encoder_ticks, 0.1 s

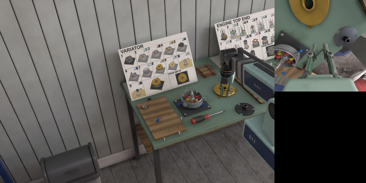R joints 100 76 47 47 0 -76 -144, -38 -530 69, 0 0 -100, -69 72 -1, 18. Torso joints 673. Base. Camera 714 546 1120, -20 -76 -62, -94 33 -11
3181,2912,47,47,2052,1186,414,18,673,0,0,2048

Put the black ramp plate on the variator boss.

3247,2884,30,30,2047,1210,418,18,673,0,0,2048
